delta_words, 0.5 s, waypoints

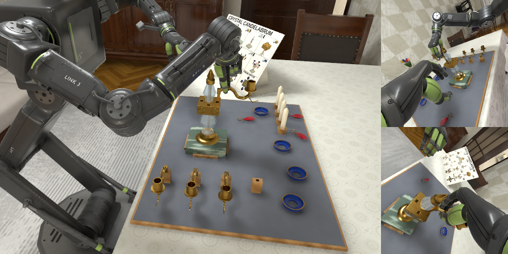R 109 388 818, 17 99 3, 10 -5 99, 3, tips 15 38 124, 23 57 125, 6 55 125, -10 43 56, -22 42 51. L -39 406 1020, 14 87 -47, -53 47 71, 42, tips 15 -18 124, 24 -76 126, 7 -75 125, -10 -40 66, -22 -39 59. Base. Camera 616, 1 54 84, 100 -1 0

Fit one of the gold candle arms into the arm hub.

R left 3 down 3 away 1 tipaway 0 close 3t503525489i498487495m499488494r500499500l501499501 L right 0t500500500i500501500m500500500r500500500l500500499
